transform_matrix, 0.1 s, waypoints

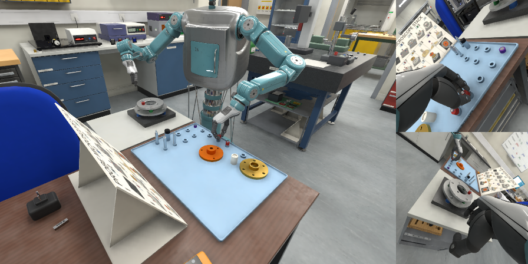R 461 -260 114, 0 1 -100, 53 85 0, 30, tips 16 16 107, 16 78 108, 6 44 74. L 509 344 37, 0 0 -100, -89 46 0, 7, tips 15 -36 124, 25 -57 126, 6 -58 125. Base. Camera 1172 682 514, -70 -48 -53, -58 81 3
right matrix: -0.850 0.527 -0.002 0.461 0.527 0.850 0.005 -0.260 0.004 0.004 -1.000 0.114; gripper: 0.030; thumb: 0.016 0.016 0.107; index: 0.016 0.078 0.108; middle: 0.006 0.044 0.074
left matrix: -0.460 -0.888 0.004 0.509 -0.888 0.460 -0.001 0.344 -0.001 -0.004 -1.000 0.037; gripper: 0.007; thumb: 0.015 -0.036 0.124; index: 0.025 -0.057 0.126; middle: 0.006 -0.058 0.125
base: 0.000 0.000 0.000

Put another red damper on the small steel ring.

right matrix: -0.850 0.527 -0.002 0.462 0.527 0.850 0.005 -0.260 0.004 0.004 -1.000 0.114
left matrix: -0.459 -0.888 0.003 0.509 -0.888 0.459 -0.002 0.343 0.000 -0.003 -1.000 0.049; gripper: 0.000; thumb: 0.017 -0.050 0.119; index: 0.022 -0.048 0.123; middle: 0.006 -0.051 0.123
